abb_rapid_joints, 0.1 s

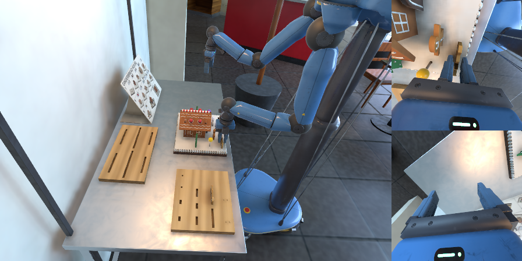R joints 4 28 88 0 -115 -4, 584 -255 239, 0 0 -100, 0 100 0, 94. L joints -5 -13 107 0 -94 114, 350 195 63, 0 1 -100, -95 -33 0, 20. Torso joints 840. Base. Camera 243 1095 872, 21 -73 -65, -94 -33 7
T_ROB_R: MoveAbsJ [4.5,27.7,87.5,0.0,-115.1,-4.5], vmax, fine, tool0;
T_ROB_R: g_MoveTo 94.0;
T_ROB_L: MoveAbsJ [-4.8,-13.3,107.1,-0.4,-94.0,113.8], vmax, fine, tool0;
T_ROB_L: g_MoveTo 20.4;
Set_torso [840.5];
Set_base [0.0,0.0,0.0];

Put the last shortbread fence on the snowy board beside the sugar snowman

T_ROB_R: MoveAbsJ [4.5,27.8,87.5,0.0,-115.1,-4.5], vmax, fine, tool0;
T_ROB_L: MoveAbsJ [-4.8,-13.3,107.5,-0.4,-94.4,113.8], vmax, fine, tool0;
Set_base [-0.1,0.1,0.0];
